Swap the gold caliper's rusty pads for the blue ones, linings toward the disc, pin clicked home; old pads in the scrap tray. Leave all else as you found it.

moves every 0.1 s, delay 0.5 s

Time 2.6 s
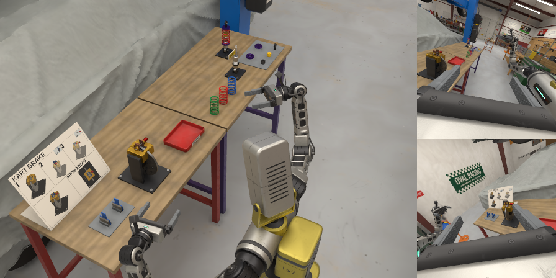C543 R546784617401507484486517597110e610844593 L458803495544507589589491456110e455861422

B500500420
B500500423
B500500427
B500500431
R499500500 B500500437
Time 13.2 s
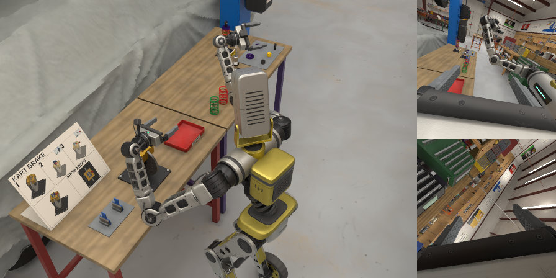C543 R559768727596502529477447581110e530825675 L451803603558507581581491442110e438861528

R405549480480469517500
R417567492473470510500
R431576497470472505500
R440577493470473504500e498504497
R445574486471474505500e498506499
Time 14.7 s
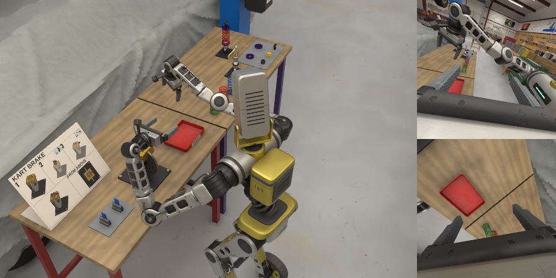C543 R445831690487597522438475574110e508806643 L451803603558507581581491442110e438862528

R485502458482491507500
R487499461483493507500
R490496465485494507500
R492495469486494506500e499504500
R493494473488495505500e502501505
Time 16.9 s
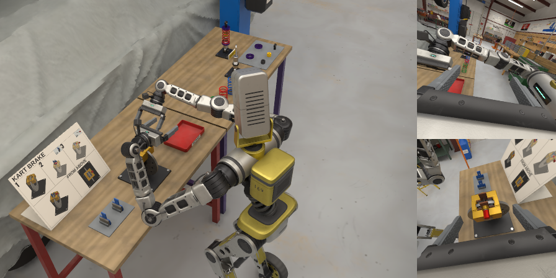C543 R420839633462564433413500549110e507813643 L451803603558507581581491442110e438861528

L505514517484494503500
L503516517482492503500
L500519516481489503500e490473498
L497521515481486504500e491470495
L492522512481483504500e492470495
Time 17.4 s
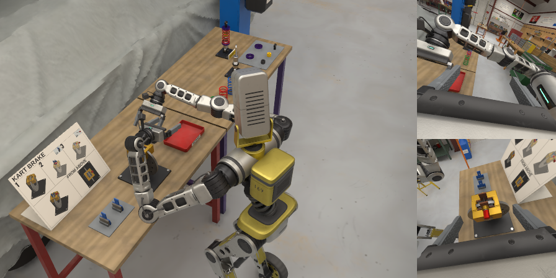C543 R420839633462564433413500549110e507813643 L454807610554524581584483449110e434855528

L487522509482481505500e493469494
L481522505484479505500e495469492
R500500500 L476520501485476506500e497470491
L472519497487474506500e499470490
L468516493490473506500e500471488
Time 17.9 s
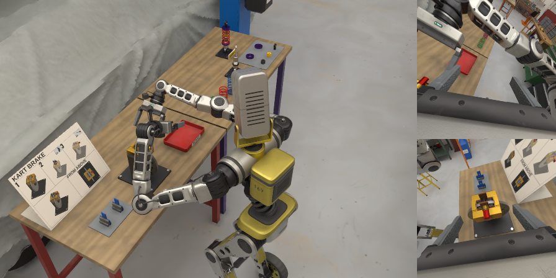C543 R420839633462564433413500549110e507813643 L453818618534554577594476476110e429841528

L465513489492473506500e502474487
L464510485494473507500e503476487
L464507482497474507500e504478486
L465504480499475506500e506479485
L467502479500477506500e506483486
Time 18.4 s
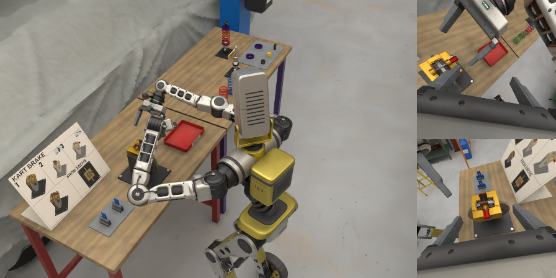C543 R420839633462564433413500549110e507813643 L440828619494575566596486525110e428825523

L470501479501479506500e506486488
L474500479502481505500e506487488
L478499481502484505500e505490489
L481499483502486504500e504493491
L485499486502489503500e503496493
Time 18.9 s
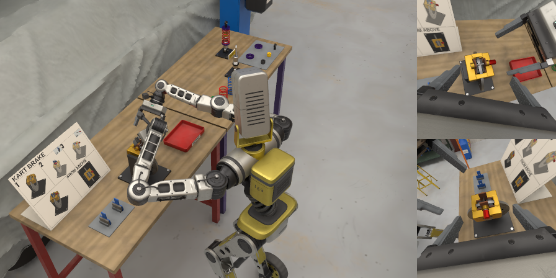C543 R420839633462564433413500549110e507813644 L421832610457575551575499566110e430814516

L489499490502492503500e503496494
L493499493501495502500e502497496
L497499497501497501500e501498498
L499500499
hold
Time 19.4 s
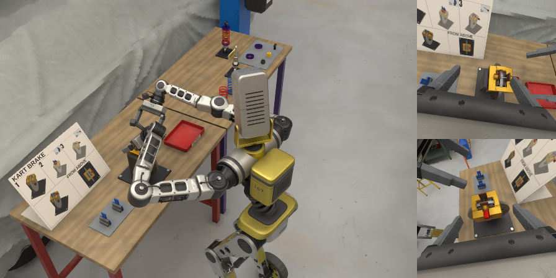C543 R420839633462564433413500549110e507813643 L409832601439569539554500584110e432809511

hold
hold
hold
hold
hold
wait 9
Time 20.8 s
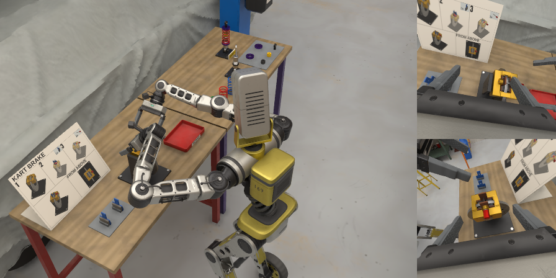C543 R420839633462564433413500549110e507813644 L407831599435567536548500587110e433808509

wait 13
R500501500500500500460 L500500500500500500460
R500509497500500500460 L500500500500500500460
R500519493500499500460e495512492 L500500500500500500460e500500499
R499523491499499500460e494514489 L500499500500500500460e499496499
R499521489500500501467e493537487 L500499500500500500460e500496500
R499522489e508538526 L500501500500500500480
R498520482e507532524
R503528469500494499500e508532520
Re506529516
hold
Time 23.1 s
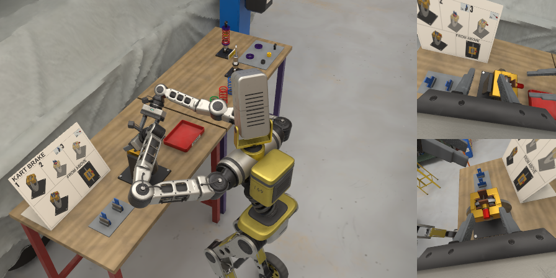C543 R419844631464564433412500548039e506817642 L407831599435567536548500588036e433808509

hold
hold
hold
hold
hold
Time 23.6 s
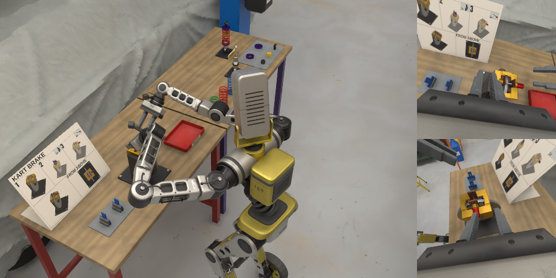C543 R416842636454563438416492554035e507822645 L407831599435567536548500588016e433808509

R500500500500500500465
hold
hold
hold
R501500502
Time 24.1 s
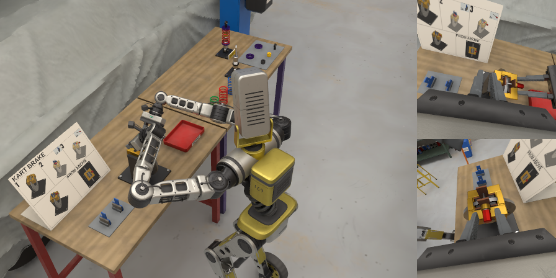C543 R419851627463564433412500548035e508827647 L407831599435567536548500587016e433808509

R506500511
R512500523
R517500533
R519500538
R519499539
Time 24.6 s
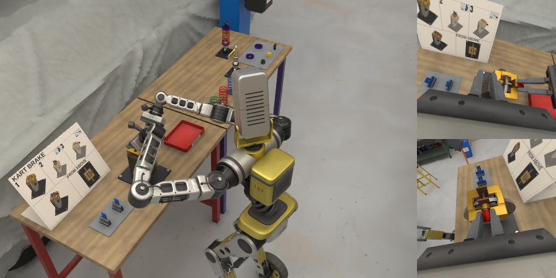C543 R419851627463564433412500548016e508827647 L407831599435567536548500588016e433808509

R518498535
R518495531500502500500
R521491532500504500500
R526483536499506500500e526506530
R529477537499508500500 L501501502
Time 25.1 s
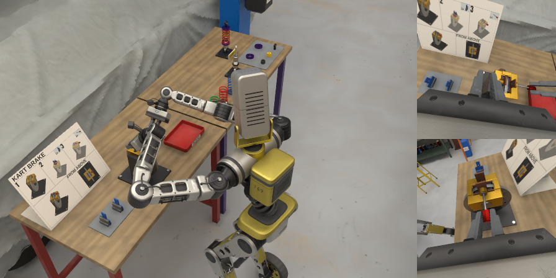C543 R426851642463564433412500548016e514831657 L407831599435567536548500587016e433808509

R531475538499510500500 L502504513
R531474538499510501500 L504507527
R530474539499509501500 L506510540499501500500
R530475539499509500500 L507511545
R531474539499510500500 L507513542
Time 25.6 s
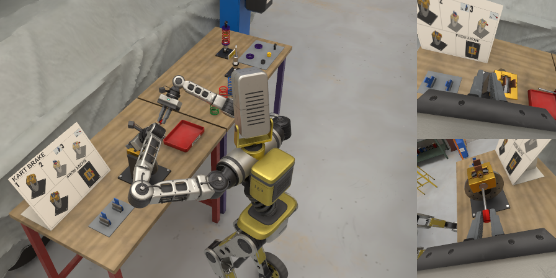C543 R439844659457564436417500556016e526834671 L407831599435567536548500587016e433808509

R531474539499510501500 L506513535
R531474538499510501500 L504516522
R530475537500509500500 L502520511e499504510
R525479531500508500500e518485510 L501521504
R519484523500506500500 L501519501
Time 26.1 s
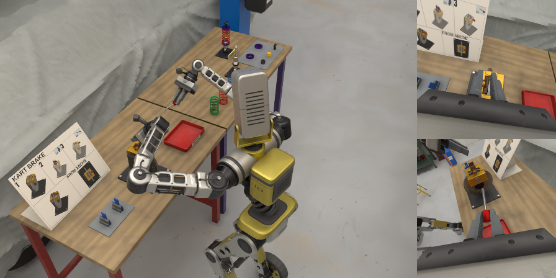C543 R456831680445563445429500571016e541834681 L410836619435567536549501587016e429806529

R510492513 L500512500
R503497504500501500500 L499505499
hold
R500500500
L500499500500500500484
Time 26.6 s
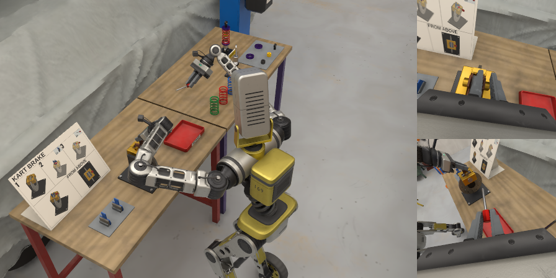C543 R471819697436562454441500581016e552828687 L412846625435567536549501587016e429809536

hold
hold
hold
L500498500
L500487500
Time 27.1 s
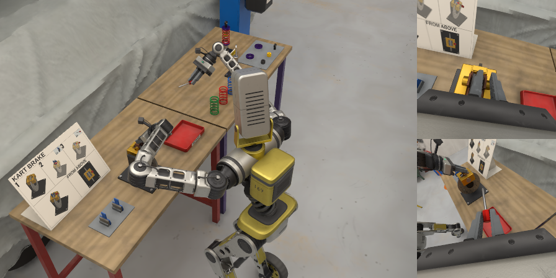C543 R472818698436562454442500581016e553827687 L412848625435567536549500587011e429809535

L500473499
L501465499
L502464501
L508469510
L516476519
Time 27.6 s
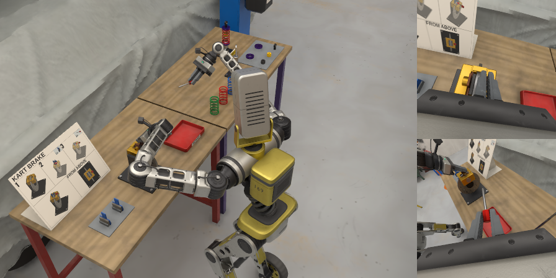C543 R472818698436562454442500581016e553827687 L412846625435567536549500587004e429808535

L525486530e507485533
L531494538e510487541
L534502541501501500500e511494544
L534507542502503499500e512498542
L532513542503505497500
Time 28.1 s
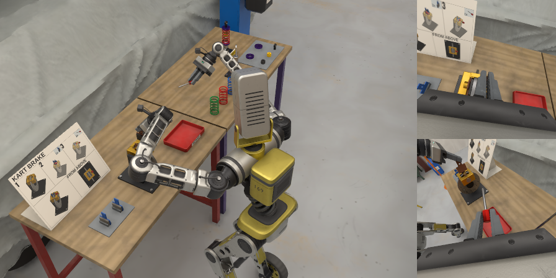C543 R472818698436562454442500581016e553827687 L415829628435567536549500587004e431801540

L531519541504506496500
L529525540505508496500
L527529539506510495500
L525533538507511494500
L523534537507511494500
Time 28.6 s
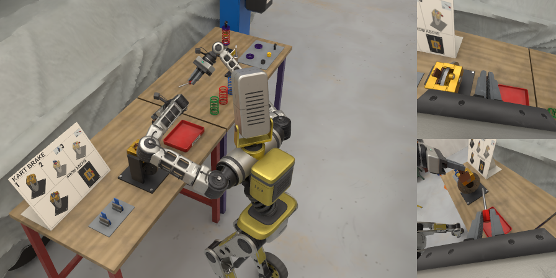C543 R472818698436562454442500581016e553827687 L431829647437567539551499586004e436798558

L523535537507511494500
L523535536508511493500e506525516
L524536536508512493500
L524535535507512494500
L523535535507512494500
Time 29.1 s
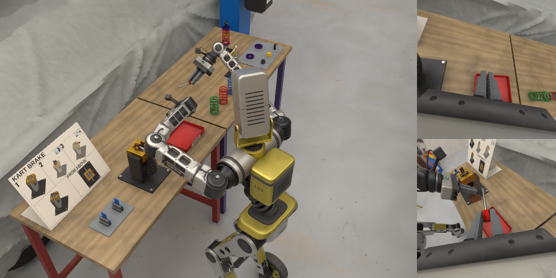C543 R472818698436562454442500581016e553827687 L448846670453568556565483574004e441809575

R500500500 L522533534507511494500
L519528529506509495500
L514521521505507496500
L507511511503504498500
hold
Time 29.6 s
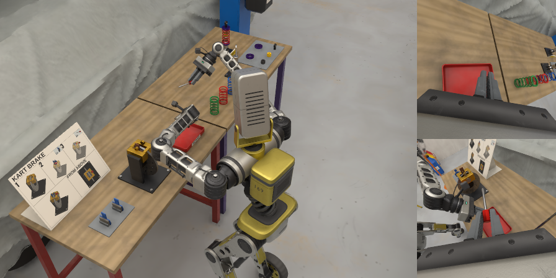C543 R472818698436562454442500581016e553827687 L461865689475565572575466556004e446824583

hold
hold
L500508499
L500515499e501506500
L500519499e502508501
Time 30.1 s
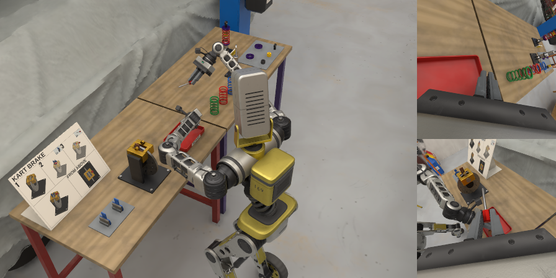C543 R472818698436562454442500581016e553827687 L468875698486561578578458546004e451832588

L499518499e501509498
L500517499e502511499
L500515499e502510499
L500509499e501504500
hold
hold
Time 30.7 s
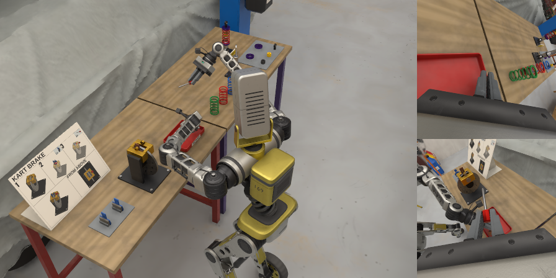C543 R472818698436562454442500581016e553827687 L468881698486561578578458546004e452836588

hold
L500500500500500500515
hold
hold
hold
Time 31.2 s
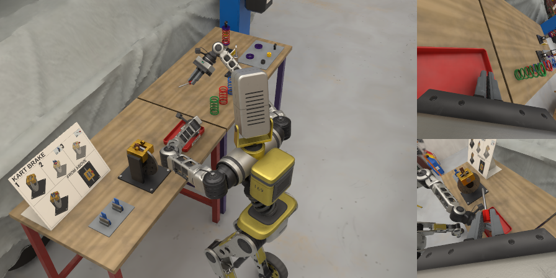C543 R472818698436562454442500581016e553827687 L468886697486561578578458546004e452838587

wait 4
L500497499
L501485494
L500471488
L496461479
L490457473e476474475
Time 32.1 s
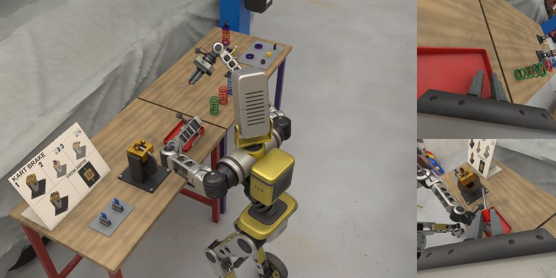C543 R472818698436562454442500581016e553827687 L468886697486561578578458546019e452838587

L483459468e475474470
L478462465e475475465
L476464464e478478462
L475464464e481479460
L476464464e485478461
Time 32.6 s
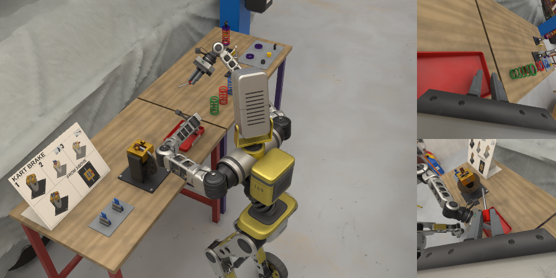C543 R472818698436562454442500581016e553827687 L467875692486561578578458546019e447833583

L476465464e488480460
L474465464e491481460
L473468462499498501500
L470472460497495502500
L468478458495493504500
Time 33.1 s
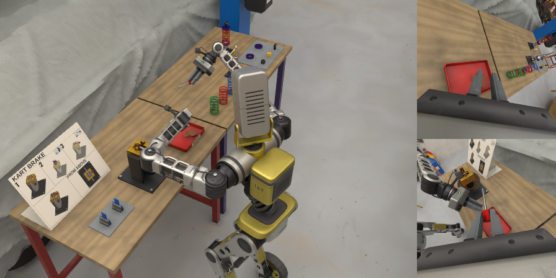C543 R472818698436562454442500581016e553827687 L454853672486560578578458546019e433818561

L466486458493490506500
L465494458491487507500e502488474
L466501461490485508500
L468504464490485509500
L470507466491485509500
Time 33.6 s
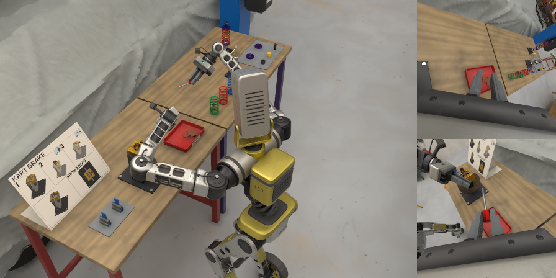C543 R472818698436562454442500581016e553827687 L439836652481562576577461551019e429810540

L471507467491485508500
L472507468491486508500
L475508471492487507500e502495494
L483514479494491505500e501499496
L491519489496495503500
